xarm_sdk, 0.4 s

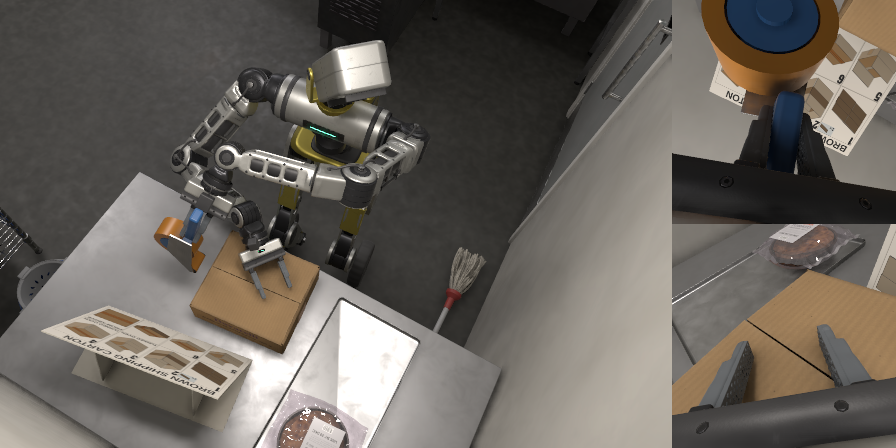R 506 44 113, 59 68 -43, 75 -66 0, 62. L 529 -157 315, 78 -15 -61, -1 97 -25, 22. Base. Camera 957 289 1562, -43 -11 -90, -38 92 7
right.set_servo_cartesian([506.4, 43.9, 112.5, 179.8, -64.7, 49.1])
right.set_gripper_position(478)
left.set_servo_cartesian([529.3, -156.7, 315.5, -157.8, 48.6, -162.6])
left.set_gripper_position(169)
base.move(0.0, 0.0, 0.0)

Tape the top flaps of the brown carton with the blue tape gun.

right.set_servo_cartesian([507.4, 42.9, 94.7, 180.0, -64.1, 48.8])
left.set_servo_cartesian([521.2, -189.0, 247.8, -173.0, 50.1, -174.1])
left.set_gripper_position(92)
base.move(0.0, -0.1, 0.0)
